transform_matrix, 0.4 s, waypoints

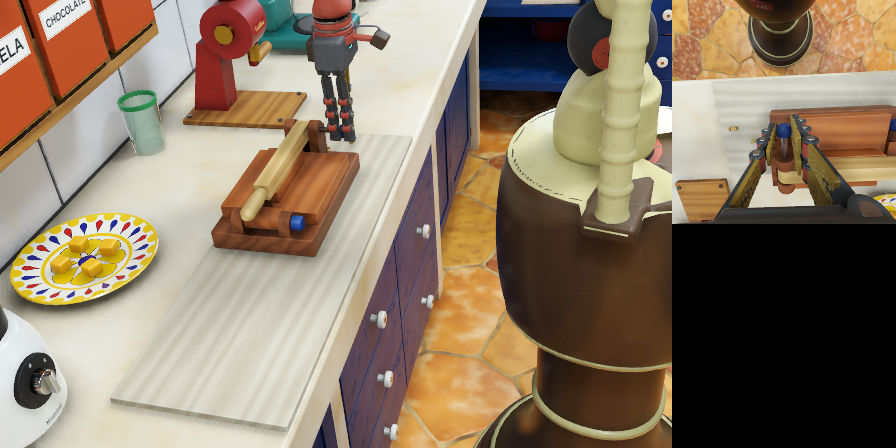R 457 102 119, 1 0 -100, -20 98 0, 22. Camera -206 1177 800, 45 -68 -58, -87 -48 -11
matrix: -0.979 -0.205 0.006 0.457 -0.205 0.979 0.002 0.102 -0.006 0.001 -1.000 0.119; gripper: 0.022

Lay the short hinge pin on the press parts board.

matrix: -0.979 -0.204 0.005 0.446 -0.204 0.979 0.002 0.101 -0.005 0.001 -1.000 0.120; gripper: 0.000
